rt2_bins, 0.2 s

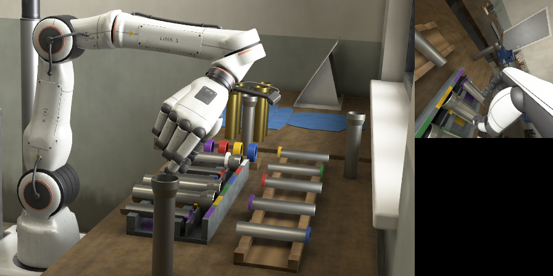R 405 -127 105, -40 4 -92, -11 -99 1, 36, tips 21 26 177, 21 106 179, 9 62 105, -14 57 94, -30 55 84. Camera 750 -1450 495, -20 95 -23, 97 22 5

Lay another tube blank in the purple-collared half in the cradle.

0 129 119 133 126 107 112 187 128 128 128 128 128 128 128 128 128 128 128 128 128 128 128
